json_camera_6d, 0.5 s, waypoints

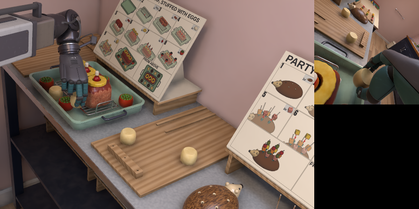R -242 -17 1218, -16 86 49, 43 51 -74, 39, tips 15 18 122, 24 73 123, 7 71 122, -8 29 64, -17 31 57. Base. Camera 731, 12 -85 -52
{"arm": {"position": [-0.242, -0.017, 1.218], "rotation": [0.887, -0.094, 0.453, 0.434, 0.508, -0.744], "gripper": 0.039, "thumb": [0.015, 0.018, 0.122], "index": [0.024, 0.073, 0.123], "middle": [0.007, 0.071, 0.122], "ring": [-0.008, 0.029, 0.064], "little": [-0.017, 0.031, 0.057]}, "base": [0.000, 0.000, 0.000]}

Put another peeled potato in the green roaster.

{"arm": {"position": [-0.249, 0.013, 1.240], "rotation": [0.886, -0.090, 0.455, 0.433, 0.512, -0.741], "gripper": 0.024, "thumb": [0.016, 0.029, 0.120], "index": [0.023, 0.066, 0.122], "middle": [0.007, 0.067, 0.121], "ring": [-0.008, 0.029, 0.063], "little": [-0.017, 0.031, 0.057]}, "base": [0.000, 0.000, 0.000]}
